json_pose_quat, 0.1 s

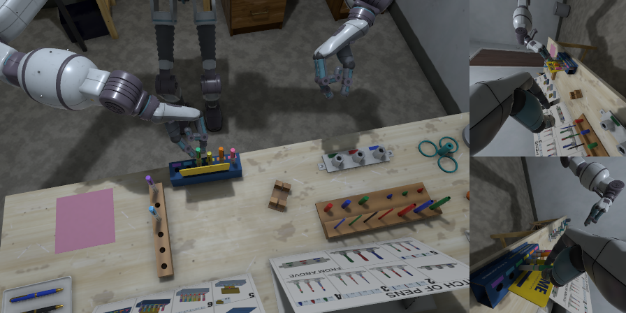R 708 108 149, 60 32 -73, -49 87 -1, 0, tips 22 45 153, 24 73 155, 9 56 79. L 600 481 272, 75 18 -64, -23 97 0, 8, tips 22 -38 154, 23 -78 155, 9 -54 93. Base. Camera 1138 203 987, -44 1 -90, 1 100 1
{"right": {"position": [0.708, 0.108, 0.149], "rotation": [0.358, -0.236, 0.900, 0.086], "gripper": 0.000, "thumb": [0.022, 0.045, 0.153], "index": [0.024, 0.073, 0.155], "middle": [0.009, 0.056, 0.079]}, "left": {"position": [0.600, 0.481, 0.272], "rotation": [0.422, -0.108, 0.899, 0.049], "gripper": 0.008, "thumb": [0.022, -0.038, 0.154], "index": [0.023, -0.078, 0.155], "middle": [0.009, -0.054, 0.093]}, "base": [0.000, 0.000, 0.000]}

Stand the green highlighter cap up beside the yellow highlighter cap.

{"right": {"position": [0.711, 0.107, 0.133], "rotation": [0.346, -0.231, 0.904, 0.098], "thumb": [0.027, 0.070, 0.143], "index": [0.029, 0.048, 0.145]}}
